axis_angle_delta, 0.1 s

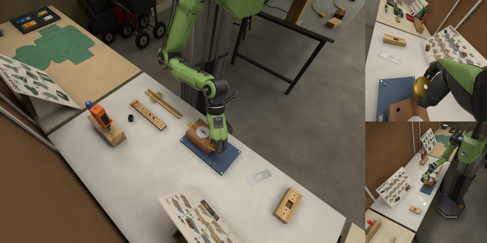R 403 -263 146, 0 0 -100, 93 -36 0, 60, tips 15 9 124, 24 84 125, 6 85 125, -10 43 56. Base. Camera 633 -543 806, -48 26 -84, 47 88 1

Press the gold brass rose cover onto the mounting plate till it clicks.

position: -3.5 0.0 0.1; rotation: 0.86 0.52 0.02 0.4; gripper: 4.5; thumb: 0.1 1.8 -0.1; index: -0.1 -0.9 0.0; middle: 0.0 -0.9 -0.1; ring: 0.0 0.0 0.0
base: 0.0 0.0 0.0
